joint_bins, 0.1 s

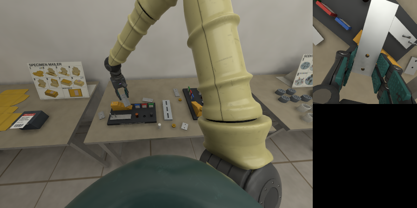R joints 137 11 26 106 -39 -44 43, 720 -86 148, 1 -1 -100, -1 100 -1, 40. Torso joints 655. Base. Head -28 47. Camera 121 -38 653, 60 -32 -73, -47 -88 0

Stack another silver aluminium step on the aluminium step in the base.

126 128 134 131 121 128 110 63 128 128 128 128 128 128
